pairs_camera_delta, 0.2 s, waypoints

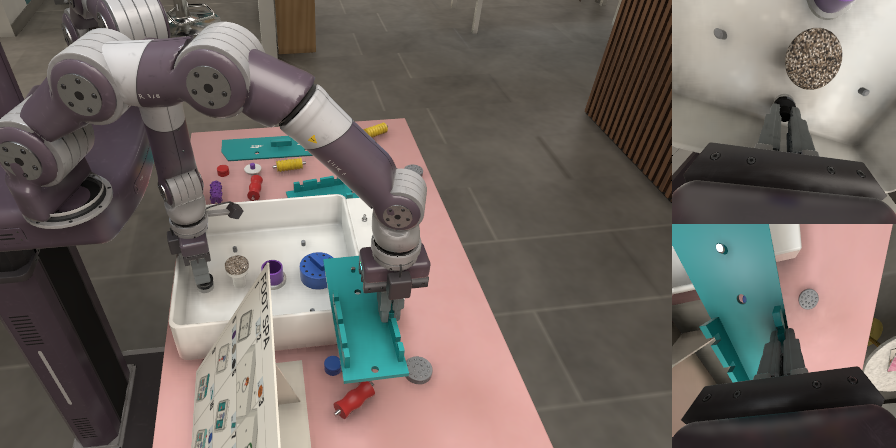R 84 136 856, 0 75 66, 99 -9 10, 8. L -272 100 1100, 0 75 66, 30 63 -72, 15. Base. Camera 1637, 0 -75 -66

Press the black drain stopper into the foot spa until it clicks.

R: position x=+0 y=+0 z=+0 rotation rx=+0.0 ry=-0.2 rz=+0.2 grip=-7 | L: position x=+0 y=+1 z=+1 grip=-7 | base forward=+0 left=+0 turn_left=+0.0
